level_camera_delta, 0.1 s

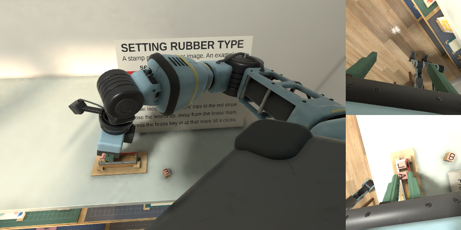R -169 384 208, -34 94 -7, -5 6 100, 19. L -433 281 -103, 0 100 0, 78 0 63, 110. Base. Head -39 48. Camera 1255, 0 74 67, 100 0 0

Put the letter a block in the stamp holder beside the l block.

R498504500499499499481 L500500500 B500500500
